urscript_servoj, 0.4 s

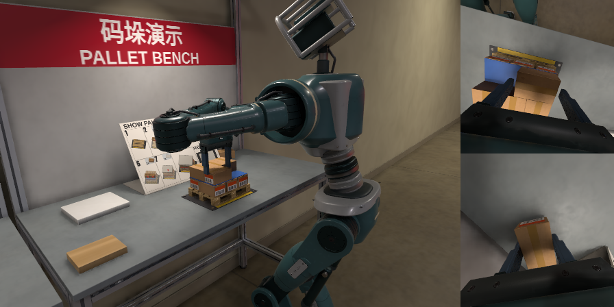R joints 80 23 -86 49 83 -84 -31, 617 -218 39, 1 0 -100, -84 54 -1, 54. L joints 81 63 -79 137 89 -95 66, 311 213 127, 0 -1 -100, 14 99 -1, 91. Torso joints 376. Base. Camera -344 981 444, 59 -76 -26, -79 -61 -4
servoj([1.3965, 0.3993, -1.5065, 0.8536, 1.4469, -1.4582, -0.5395]) # right
rq_move(129) # right
servoj([1.4091, 1.0964, -1.3789, 2.3907, 1.5561, -1.6517, 1.1463]) # left
rq_move(44) # left
set_torso([0.376])
set_base([0.000, 0.000, 0.0000])

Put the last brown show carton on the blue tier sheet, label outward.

servoj([1.4589, 0.5438, -1.4620, 1.3992, 1.4701, -1.6047, -0.2346]) # right
rq_move(143) # right
servoj([1.4466, 1.1625, -1.3208, 2.3936, 1.6389, -1.6940, 0.8807]) # left
